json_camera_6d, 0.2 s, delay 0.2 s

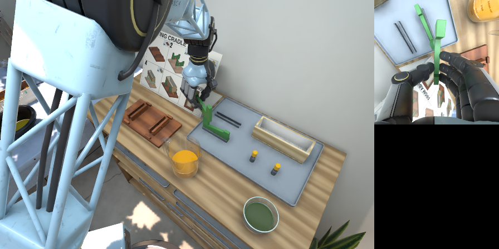R 48 -105 835, 4 63 78, -90 37 -25, 6, tips 0 -16 175, 30 14 178, 0 14 178, -30 14 178. Base. Camera 756, -4 -63 -78
{"arm": {"position": [0.048, -0.105, 0.835], "rotation": [0.440, 0.686, -0.579, -0.897, 0.368, -0.246], "gripper": 0.006, "thumb": [0.000, -0.016, 0.175], "index": [0.030, 0.014, 0.178], "middle": [0.000, 0.014, 0.178], "ring": [-0.030, 0.014, 0.178]}, "base": [0.000, 0.000, 0.000]}

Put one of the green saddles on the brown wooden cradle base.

{"arm": {"position": [-0.016, -0.106, 0.842], "rotation": [0.192, 0.757, -0.625, -0.981, 0.173, -0.092], "gripper": 0.000, "thumb": [0.000, 0.001, 0.167], "index": [0.030, 0.004, 0.174], "middle": [0.000, 0.004, 0.174], "ring": [-0.030, 0.005, 0.174]}, "base": [0.000, 0.000, 0.000]}
